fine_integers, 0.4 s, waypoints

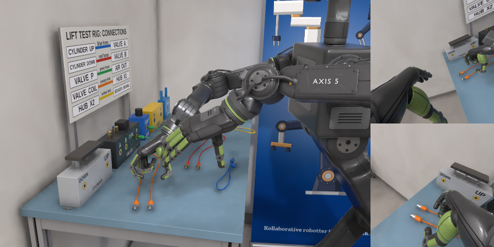R 551 150 60, -4 42 -91, 100 8 0, 29, tips 16 14 111, 17 73 108, 6 44 74, -10 40 66, -21 39 59. L 434 341 204, 13 -21 -97, -99 0 -14, 96, tips 15 12 123, 21 -106 124, 4 -106 125, -13 -107 122, -28 -104 102. Base. Camera 449 1017 487, 1 -96 -29, -100 -1 0
55070,15049,6030,-18907,-20523,-4164,2950,1591,1378,11083,1669,7304,10764,642,4351,7448,-986,4009,6590,-2136,3905,5943,43405,34119,20382,21544,-21859,3753,9600,1503,1198,12309,2110,-10566,12424,396,-10619,12530,-1255,-10690,12154,-2815,-10438,10221,0,0,0

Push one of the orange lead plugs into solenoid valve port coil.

55074,16386,2939,-18943,-20511,-4220,1286,1706,2550,10639,1756,6509,10683,643,4309,7450,-988,3996,6577,-2081,3941,5920,43402,34102,20388,21553,-21876,3751,9600,1501,1196,12309,2112,-10564,12424,394,-10618,12530,-1257,-10691,12154,-2816,-10437,10222,-2,1,4
